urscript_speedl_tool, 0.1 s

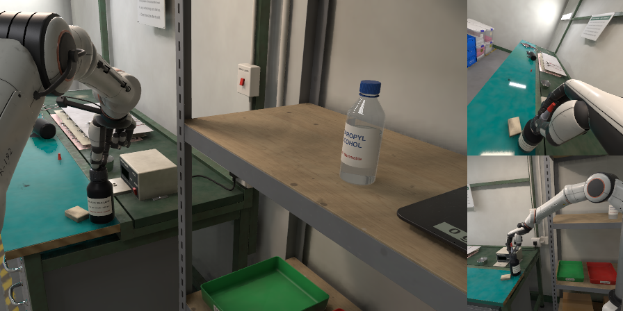R -349 448 1088, -22 97 6, -18 -10 98, 7, tips 28 56 173, 33 86 177, 9 82 174, -14 61 80, -31 59 73. Camera 625, 1 36 93, 100 -3 0

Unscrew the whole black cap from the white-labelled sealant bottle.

speedl(in_tool([-0.002, -0.007, 0.006, 0.09, -0.14, -0.22]), a=5)
rq_move(255)
set_thumb([0.000, 0.000, 0.000])
set_index([0.000, 0.000, 0.000])
set_middle([0.000, 0.000, 0.000])
set_ring([0.000, 0.000, 0.000])
set_little([0.000, 0.000, 0.000])
